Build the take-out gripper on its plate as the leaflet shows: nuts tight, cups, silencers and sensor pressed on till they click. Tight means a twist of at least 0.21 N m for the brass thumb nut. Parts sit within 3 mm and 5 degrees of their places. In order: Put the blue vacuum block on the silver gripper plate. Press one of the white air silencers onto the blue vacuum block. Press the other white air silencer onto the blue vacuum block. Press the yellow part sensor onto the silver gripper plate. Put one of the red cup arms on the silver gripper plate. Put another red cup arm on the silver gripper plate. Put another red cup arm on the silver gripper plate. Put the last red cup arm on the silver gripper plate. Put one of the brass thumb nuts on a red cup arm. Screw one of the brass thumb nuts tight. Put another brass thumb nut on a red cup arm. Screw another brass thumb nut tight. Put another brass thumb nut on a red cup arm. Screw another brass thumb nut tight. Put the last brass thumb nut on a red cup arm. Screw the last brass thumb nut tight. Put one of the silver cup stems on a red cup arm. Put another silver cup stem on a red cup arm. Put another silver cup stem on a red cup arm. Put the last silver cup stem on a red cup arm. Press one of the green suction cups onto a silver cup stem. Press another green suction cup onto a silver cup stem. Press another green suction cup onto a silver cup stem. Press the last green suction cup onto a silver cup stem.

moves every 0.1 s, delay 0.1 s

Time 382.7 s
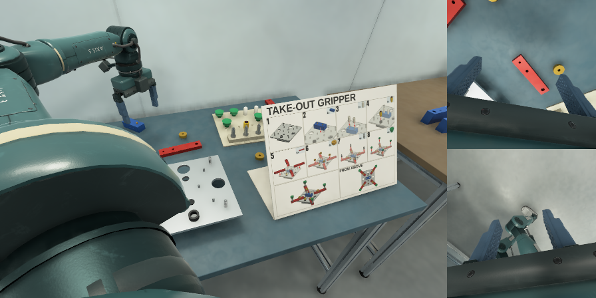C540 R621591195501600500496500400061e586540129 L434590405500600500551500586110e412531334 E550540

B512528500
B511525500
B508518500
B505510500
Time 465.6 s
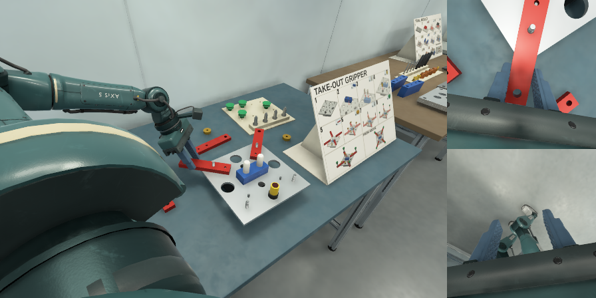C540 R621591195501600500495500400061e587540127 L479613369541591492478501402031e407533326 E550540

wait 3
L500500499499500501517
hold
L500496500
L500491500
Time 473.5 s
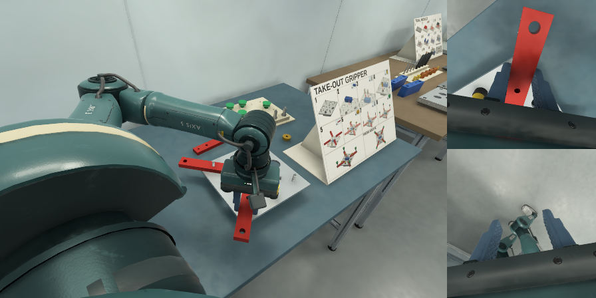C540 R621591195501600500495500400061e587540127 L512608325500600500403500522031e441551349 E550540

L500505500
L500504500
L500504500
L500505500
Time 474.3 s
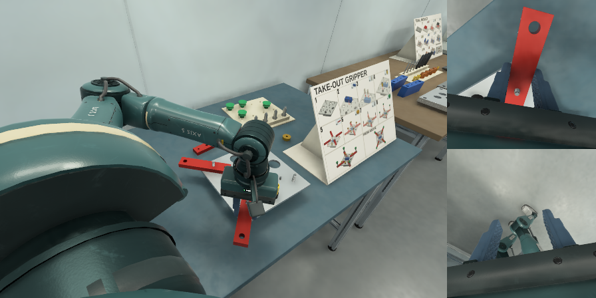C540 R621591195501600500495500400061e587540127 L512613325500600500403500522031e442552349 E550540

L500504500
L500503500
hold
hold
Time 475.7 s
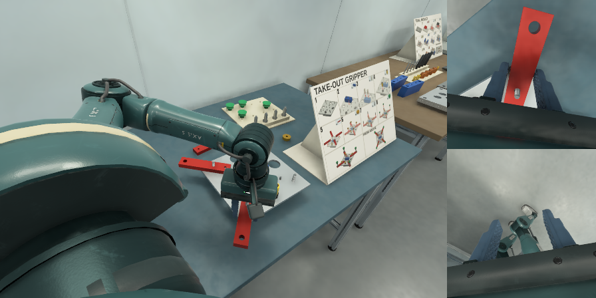C540 R621591195501600500495500400061e587540127 L512614325500600500403500522047e442552349 E550540

L500484500
L499481502500499500510
L494483508500493500500
L489487517500485500500
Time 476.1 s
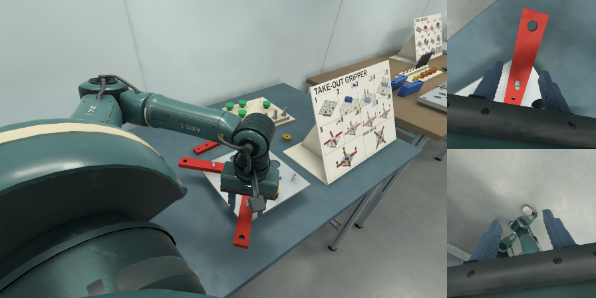C540 R621591195501600500495500400061e587540127 L512607326500600500402500521058e440549349 E550540

L480492530500474500500
L474497540500465500500
L471500548500458500500
L473501552500455500500
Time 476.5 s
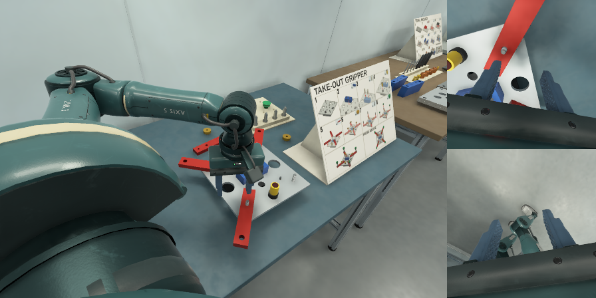C540 R621591195501600500496500400061e587540127 L503604340500600500403500476058e426543343 E550540

L475500555500454500500
L477500556500453500500
L482501557501453500500
L488502558501454500500
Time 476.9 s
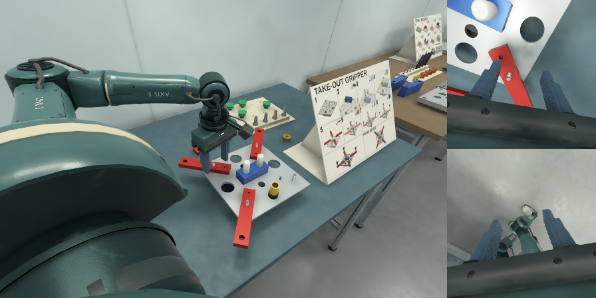C540 R621591195501600500495500400061e587540127 L492604365501600499443500418058e422541340 E550540

L491501559500454501500
L494501560500454501500
L499504560501454500500e530511516
L503511558501456500500e537512517
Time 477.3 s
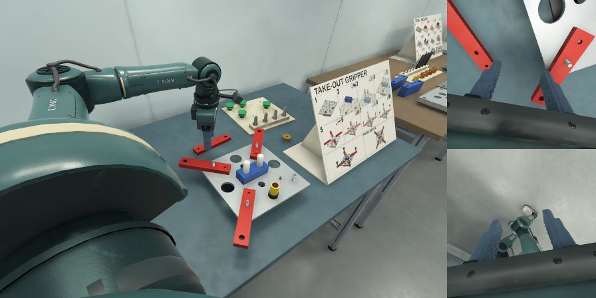C540 R621591195501600500495500400061e587540127 L489605391500600499511499401058e432545346 E550540

L504522549501464501500
L503531537501474501500
L502529521502486501500
L502522508502495500500
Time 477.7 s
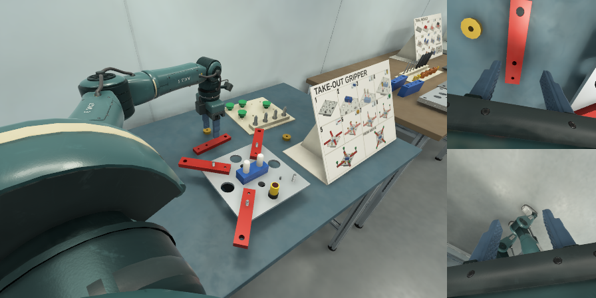C540 R621591195501600500495500400061e587540127 L489615411500600499557499418058e446551351 E550540

L502512502501499500500
hold
hold
hold
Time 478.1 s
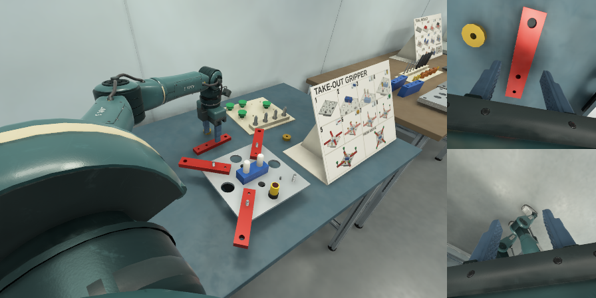C540 R621591195501600500495500400061e587540127 L490619412500600500559500420058e447552351 E550540

L500505500
L500511500
L501515500
L501517500
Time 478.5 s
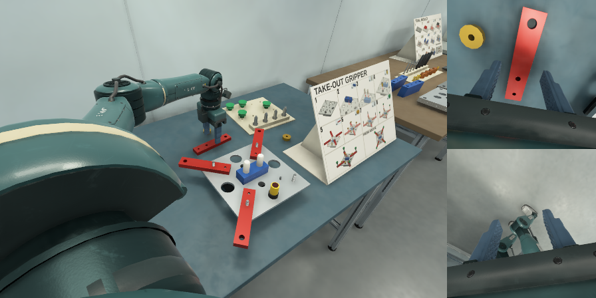C540 R621591195501600500495500400061e587540127 L490623412500600500559500419058e448554351 E550540

L500515500
L500511500
L500505500
hold
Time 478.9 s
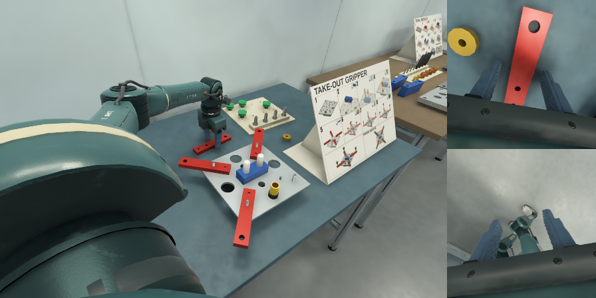C540 R621591195501600500495500400061e587540127 L490628412500600500559500419058e450556351 E550540

hold
L500500500500500500460
L500500500500500500460
L500500500500500500460
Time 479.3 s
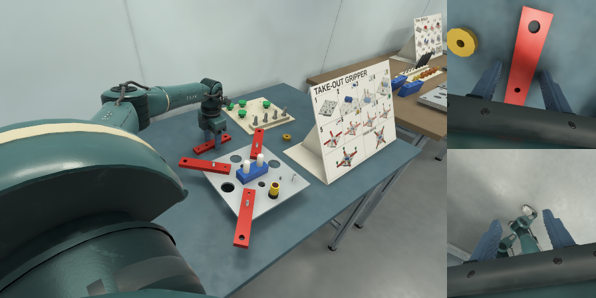C540 R621591195501600500495500400061e587540127 L490628412500600500559500419048e450556351 E550540

L500500500500500500460
L500500500500500500466
hold
hold
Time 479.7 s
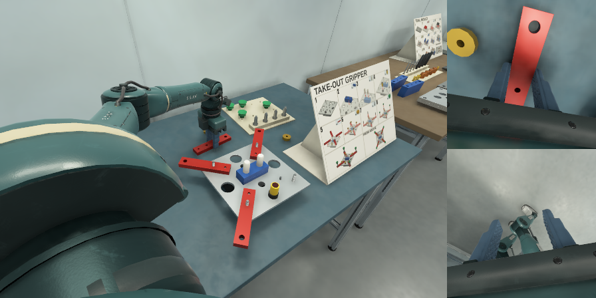C540 R621591195501600500495500400061e587540127 L490628412500600500559500419031e450556351 E550540

hold
L500497500
L500492500
L501485499
L503480497500501500500
L509473492500504500500
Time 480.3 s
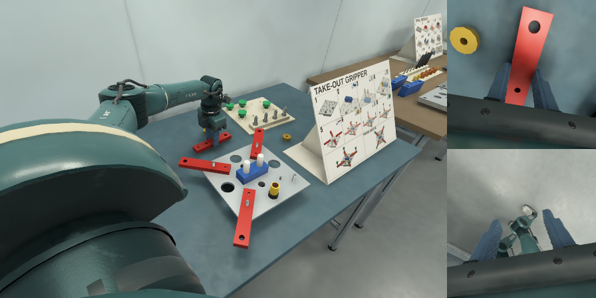C540 R621591195501600500495500400061e587540127 L490624412500600500559500419031e448554351 E550540

L516467485500506500500
L526466475500510500500
L535468467500513500500
L539473463499515500500
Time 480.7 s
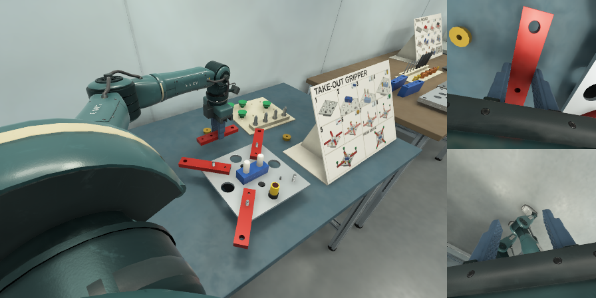C540 R621591195501600500495500400061e587540127 L499610403500600501548501413031e445549351 E550540

L540477461499516500500
L541480462500516500500
L542482464500517500500
L542483463499517500500
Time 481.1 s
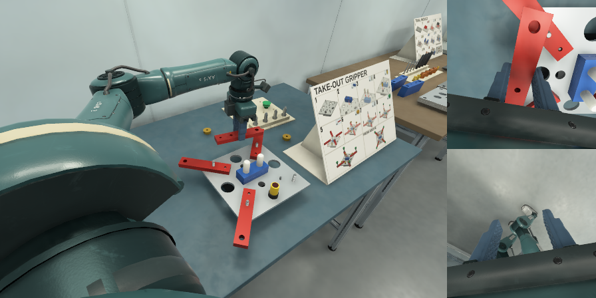C540 R621591195501600500495500400061e587540127 L517600386500600501526501403031e451549352 E550540

L541482462499516500500e527495505
L542481461499516500500
L542481461500516500500
L542489461500516500500
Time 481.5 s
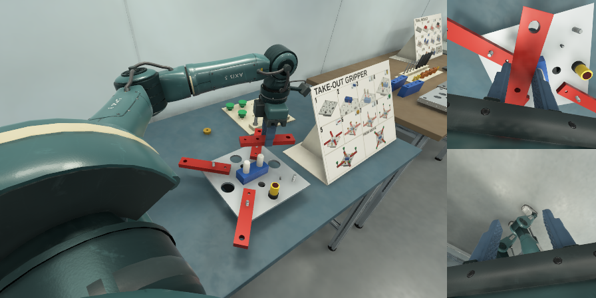C540 R621591195501600500495500400061e587540127 L535593369500600500501500400031e465548354 E550540

L539498463500515500500
L530511471500512499500
L521520480500509499500
L511522490
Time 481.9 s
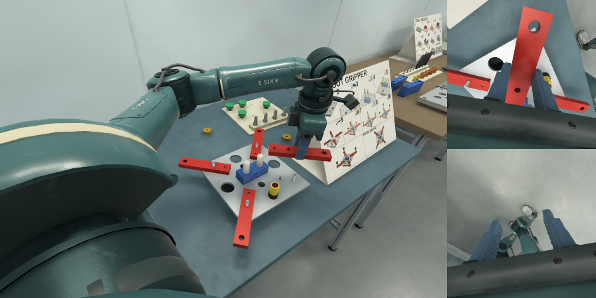C540 R621591195501600500495500400061e587540127 L550594355500600501480501402031e476550353 E550540

L504519496499501500500
L501514499
L499510500
L499506500
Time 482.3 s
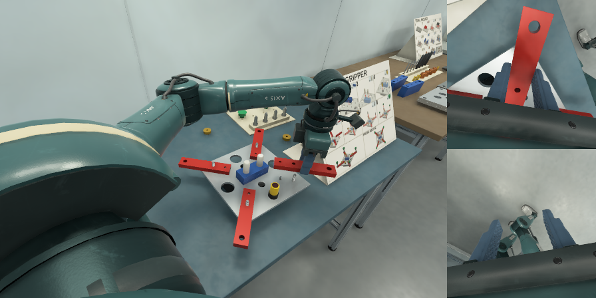C540 R621591195501600500495500400061e587540127 L552602353500600500478500402031e477553352 E550540

L499505500
hold
hold
hold
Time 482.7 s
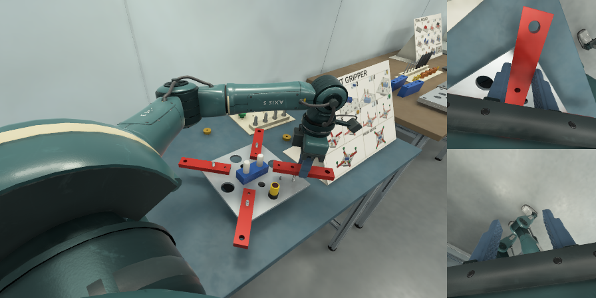C540 R621591195501600500495500400061e587540127 L552604353500600500478500402031e477554352 E550540

L501499500
L504500499500501500500
L505500499
L505500499
L505501499
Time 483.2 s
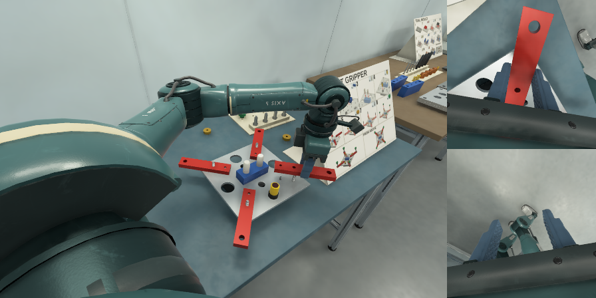C540 R621591195501600500495500400061e587540127 L554604353500600500477500403031e479554352 E550540

L504503499
L502504499
L501505500
L500505500
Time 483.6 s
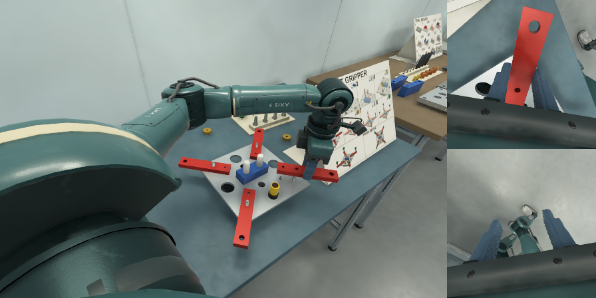C540 R621591195501600500495500400061e587540127 L555605352500600500477500403031e480555352 E550540

L500505500
L500504500
L500504500
L500505500
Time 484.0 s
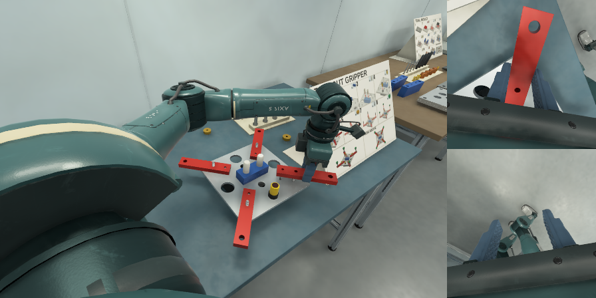C540 R621591195501600500495500400061e587540127 L555608352500600500477500403031e480555351 E550540

L501506499
L501505499
L500505500
L499505500
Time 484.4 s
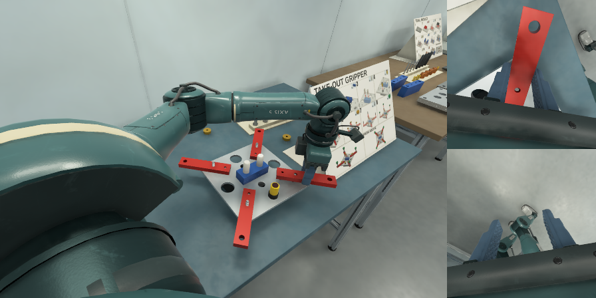C540 R621591195501600500495500400061e587540127 L555610352500600500477500403031e480557351 E550540

L499505500
L500504501
L500505501
L501505500
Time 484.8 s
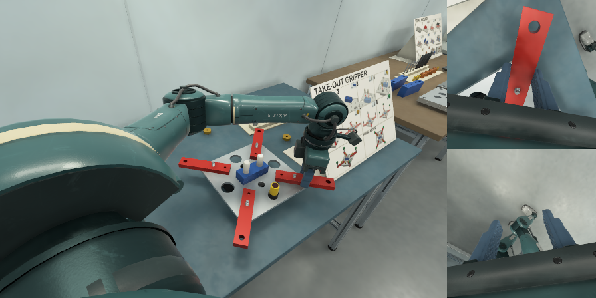C540 R621591195501600500495500400061e587540127 L555613352500600500477500403031e480558351 E550540

L500505500
L500504500
hold
L500500500
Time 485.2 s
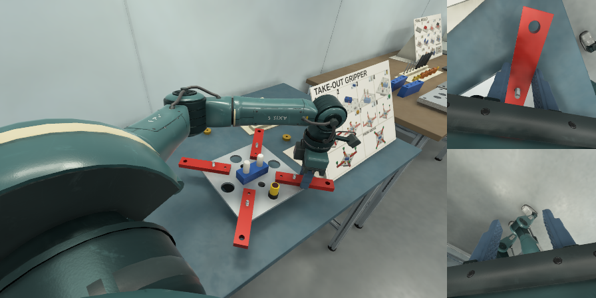C540 R621591195501600500495500400061e587540127 L556614353500600500477500403031e480558351 E550540

L500500500500500500500
hold
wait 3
L500500500500500500517
hold
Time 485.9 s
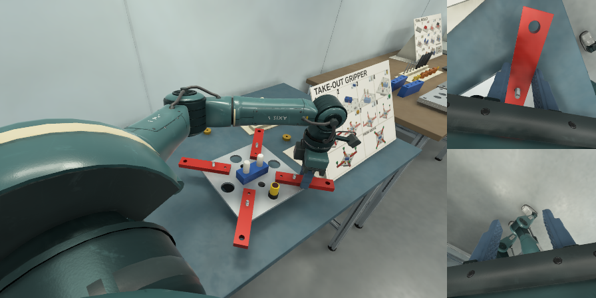C540 R621591195501600500495500400061e587540127 L555614352500600500477500403031e480558351 E550540

hold
L499500500
hold
L500497500
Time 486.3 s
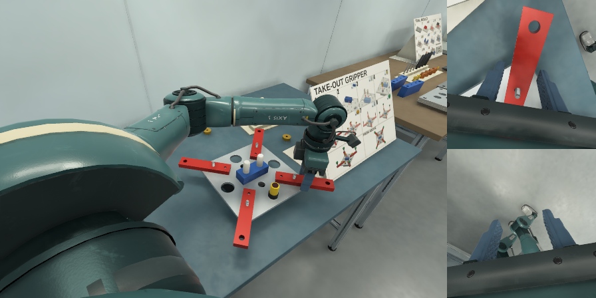C540 R621591195501600500495500400061e587540127 L555614352500600500477500403048e480558351 E550540

L500492499
L501486499
L500481500500500500504
L499475500
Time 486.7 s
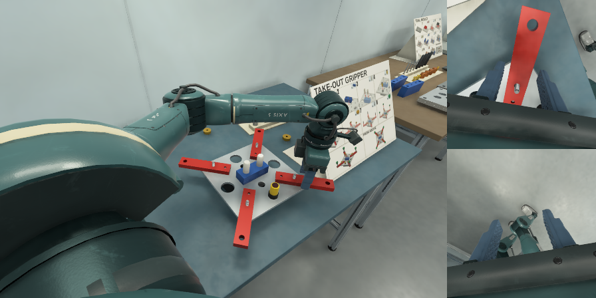C540 R621591195501600500495500400061e587540127 L555610352500600500477500403048e480556351 E550540

L498470502
L493464505500496500500
L486459509500490500500
L474468516500482500500
